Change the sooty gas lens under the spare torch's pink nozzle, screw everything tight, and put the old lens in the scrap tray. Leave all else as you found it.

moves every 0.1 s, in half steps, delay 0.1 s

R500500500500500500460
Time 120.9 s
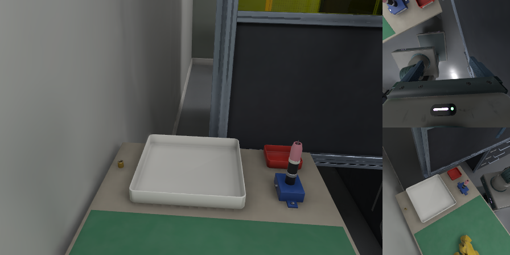C528 R634553448500600499537501593110e684513379

R482504491500510500460
R453510474501524502460
R423514458501536502474
R406516448501546502500
R400520445500550500500
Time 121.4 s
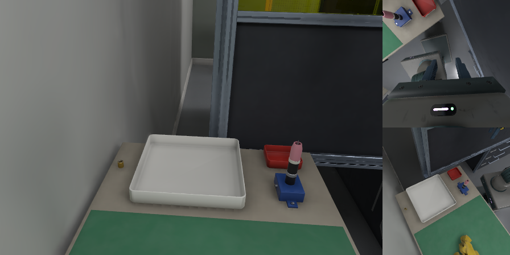C528 R622555441500600500557500582044e680512377

R394520444500552500500
R396520443498552501500
R396520443498554501500
R396522443499552503500
R396522443499552503500
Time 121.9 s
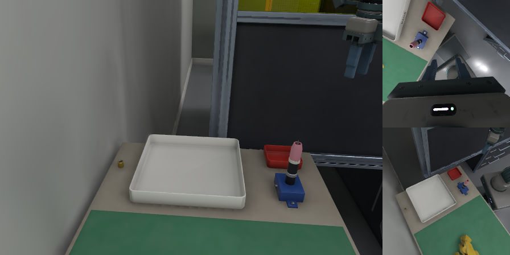C528 R596560427501600500587499549044e667509376

R398530444499552503500
R403542447498552501500
R411560452498552501500
R423572458498552501500
R441572467499544503500
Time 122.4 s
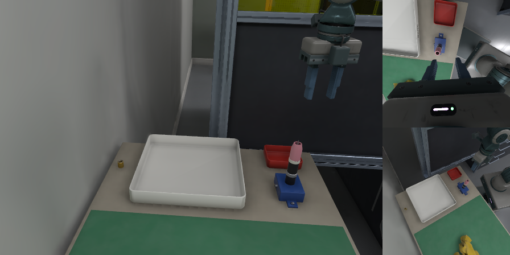C528 R571574413501600500600499502044e653508379

R458562478499534503500
R478540489501522502500
R491518497500510500500
hold
hold
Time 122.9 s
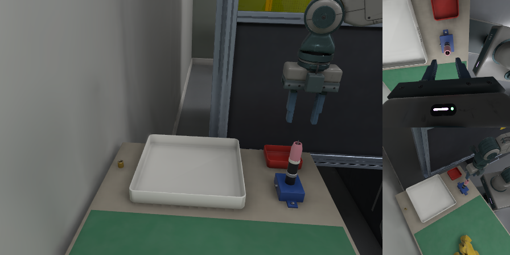C528 R567581411500600500599500489044e648508379

R500500500
hold
R503512501500528500500
R507530500498570501500
R507546500498602501500
R504550499500614500500
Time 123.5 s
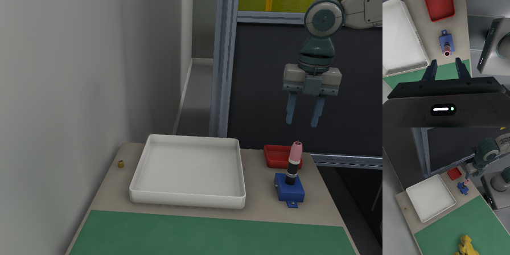C528 R568585411500600500592500460044e648508379

R501552502500618500500
R501552502500618500500
R501552502498618501500
R500550500498616501500
R500546500501588502500
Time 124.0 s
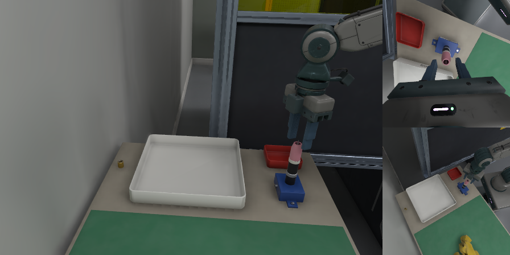C528 R568598411500600500515500401044e644509380

R500538500500546500500
R500526500
R500512500500500500471
hold
hold
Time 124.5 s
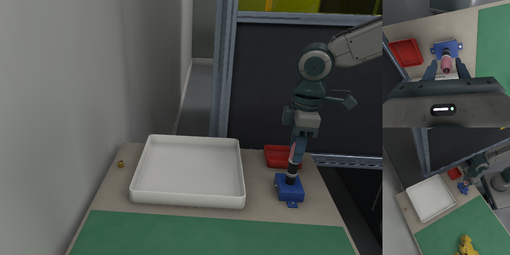C528 R568605411500600500485500401025e642509381

hold
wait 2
R500500500500454500500
R500500500500408500500
R500500500500380500500
R500500500502380499500
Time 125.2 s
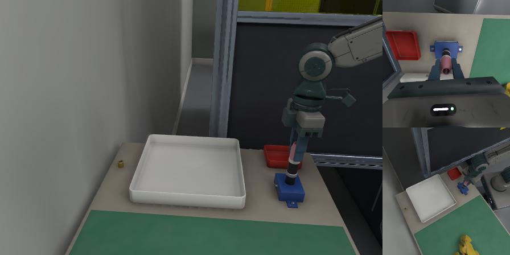C528 R568605411500600500524500403025e642509381

R500500500503380501500
R500500500503380501500
R500500500503378501500
R500500500503378501500
R500500500503380501500
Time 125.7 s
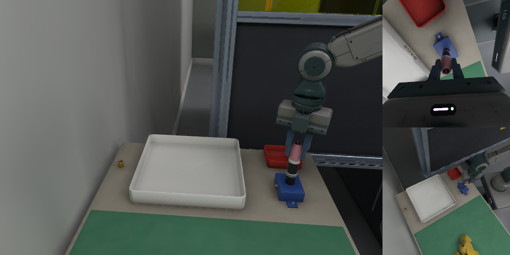C528 R568605411500600499596500472025e641509381

R500500500503380501500
R500500500503380501500
R502500499503380501500
R502500499502380499500
R502500499502378499500
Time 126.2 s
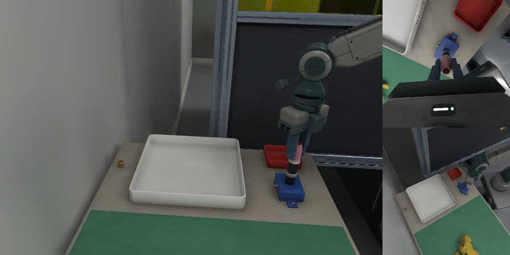C528 R568605411500600500573500568025e642509381

R502500499502378499500
R502500499502380499500
R502500499502380499500
R502500499503380501500
R503500501503378501500
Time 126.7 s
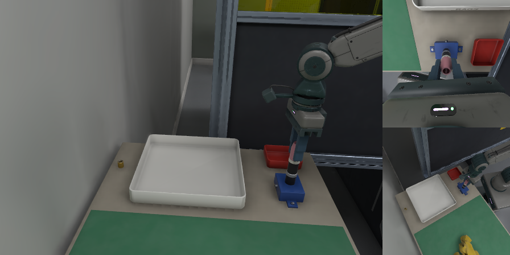C528 R568605411500600499478501598025e642509381

R501500502503378501500
R501500502503380501500
R501500502503380501500
R501500502503380501500
R501500502503380501500
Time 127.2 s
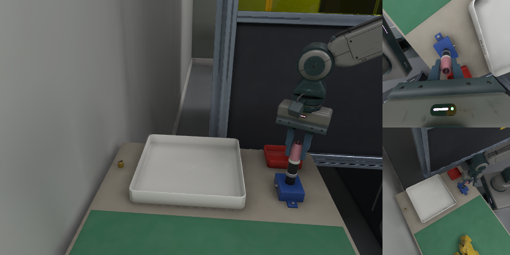C528 R568605411500600499402501520025e642509381

R500500500503380501500
R500500500503380501500
R500500500503378501500
R500500500501386502500
R500500500501426502500
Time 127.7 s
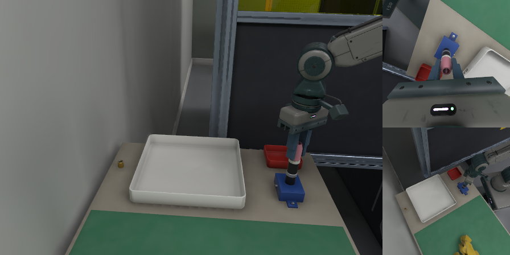C528 R568605411500600500432500426025e642509381

R500500500501468502510
hold
hold
hold
R500500500500508500500
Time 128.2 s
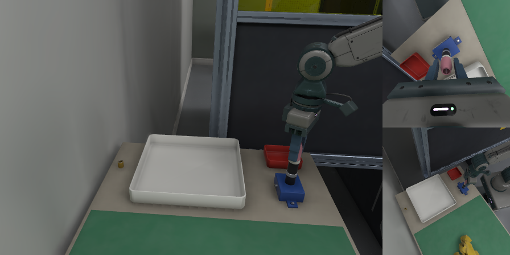C528 R568605411500600500443500418035e642509381

R500500500500548500500
R500500500500590500500
R500500500500614500500
R500500500498620501500
R500500500498620501500
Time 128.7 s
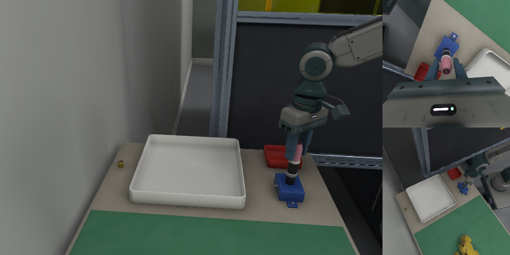C528 R568605411500600500406500465035e642509381

R501500502498620501500
R500500500500620500500
R500500500500622500500
R500500500500622500500
R500500500498620501500
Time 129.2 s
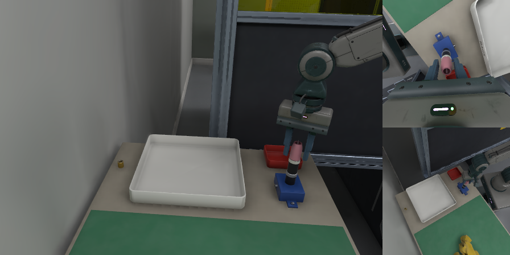C528 R568605411500600500423500563035e642509381

R500500500498620501500
R500500500498620501500
R500500500498620501500
R500500500498620501500
R500500500498622501500
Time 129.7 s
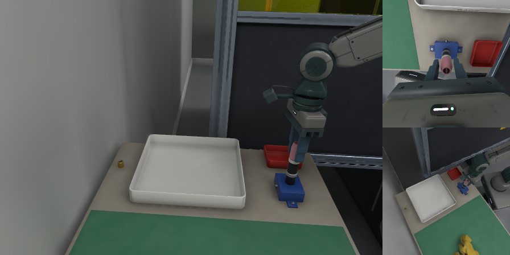C528 R568605411499600500515500599035e642509381

R500500500499622498500
R500500500497620499500
R500500500498620501500
R501500502498620501500
R500500500500620500500
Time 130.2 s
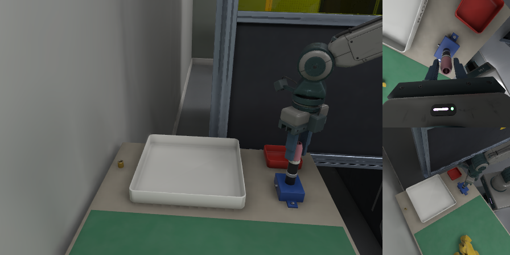C528 R568605411500600500593500537035e642509381

R498500501500620500500
R500500500500614500500
R500500500498576501500
R500500500
hold
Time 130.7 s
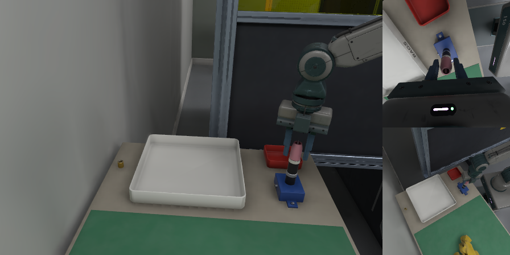C528 R568605411500600500589500454035e642509381

R500498500500500500480
R500500500
hold
hold
R500500500500492500500
R500500500500454500500
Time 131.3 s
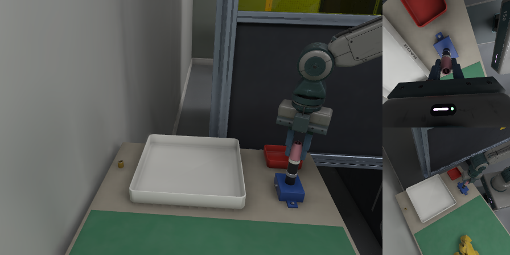C528 R568605411500600500589500454025e642509381

R500500500502410499500
R500500500502384499500
R500500500503380501500
R500500500503380501500
R500500500503380501500
